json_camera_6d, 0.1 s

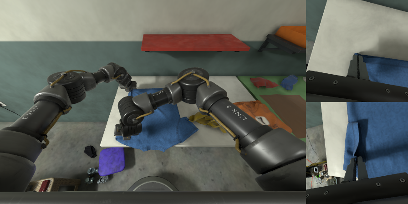R -156 170 603, -33 37 87, 94 7 33, 6. L -170 -102 855, 2 17 99, 100 3 -3, 2. Base. Head 0 49. Camera 1392, 0 -66 -75
{"right": {"position": [-0.156, 0.170, 0.603], "rotation": [-0.059, -0.924, 0.377, 0.942, 0.074, 0.328], "gripper": 0.006}, "left": {"position": [-0.170, -0.102, 0.855], "rotation": [0.032, -0.986, 0.165, 0.999, 0.028, -0.025], "gripper": 0.002}, "base": [0.000, 0.000, 0.000], "head": [-0.002, 0.849]}

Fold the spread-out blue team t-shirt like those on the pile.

{"right": {"position": [-0.156, 0.170, 0.603], "rotation": [-0.057, -0.925, 0.377, 0.941, 0.076, 0.329], "gripper": 0.008}, "left": {"position": [-0.170, -0.100, 0.856], "rotation": [0.033, -0.985, 0.168, 0.999, 0.029, -0.027], "gripper": 0.001}, "base": [0.000, 0.000, 0.000], "head": [-0.002, 0.848]}
